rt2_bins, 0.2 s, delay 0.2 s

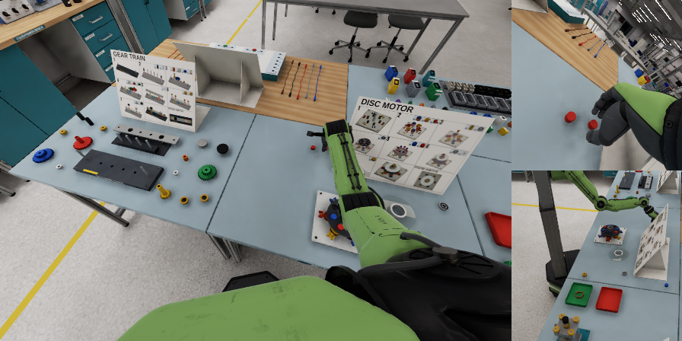R 630 -415 39, 0 -10 -100, 87 -49 4, 34, tips 15 22 125, 23 71 125, 7 71 125, -10 40 66. Base. Head -10 56. Camera 120 -13 694, 55 -10 -83, -18 -98 0

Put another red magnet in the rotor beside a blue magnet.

0 129 125 123 129 132 128 165 128 128 128 128 128 128 128 128 128 128 128 128 128 128 128 128 128
